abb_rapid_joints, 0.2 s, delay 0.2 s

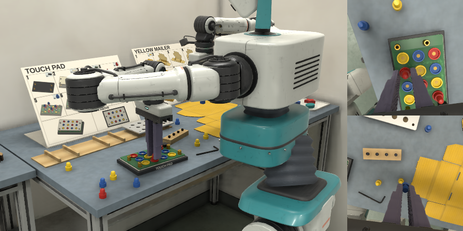R joints 103 41 -87 121 -76 95 -99, 358 -138 975, 0 0 -100, 0 -100 0, 12. L joints 86 52 -91 133 86 -89 -21, 320 178 866, 0 0 -100, 97 -23 0, 23. Torso joints 323. Base. Camera -446 1027 1354, 60 -74 -30, -78 -63 0
T_ROB_R: MoveAbsJ [103.3,40.9,-87.3,120.7,-75.6,94.9,-99.0], vmax, fine, tool0;
T_ROB_R: g_MoveTo 11.9;
T_ROB_L: MoveAbsJ [86.3,51.7,-91.1,133.5,85.5,-88.6,-21.2], vmax, fine, tool0;
T_ROB_L: g_MoveTo 23.3;
Set_torso [322.6];
Set_base [0.0,0.0,0.0];

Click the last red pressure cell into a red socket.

T_ROB_R: g_MoveTo 0.2;
T_ROB_L: MoveAbsJ [87.2,51.7,-90.2,133.6,87.0,-89.4,-21.2], vmax, fine, tool0;
T_ROB_L: g_MoveTo 26.3;
Set_base [-0.1,0.0,0.0];
